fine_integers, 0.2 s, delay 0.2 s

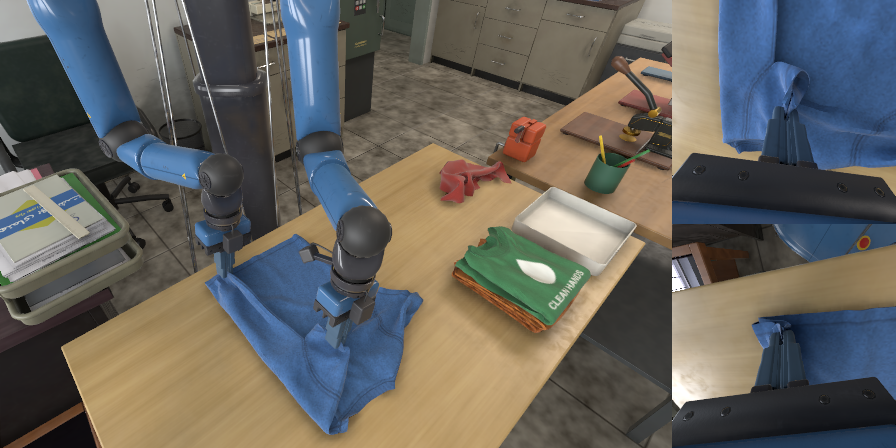R 306 30 41, 12 -14 -98, -65 74 -18, 2. L 478 263 58, 15 -18 -97, -64 73 -23, 3. Base. Camera 849 257 650, -75 1 -66, 1 100 0
30580,2980,4092,-10821,28694,-2606,248,47836,26255,5842,-10673,28457,-3369,319,0,0,0

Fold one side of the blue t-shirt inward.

29920,3741,2816,-10753,28578,-2990,0,46036,28307,2931,-10595,28273,-3873,0,0,-3,-2
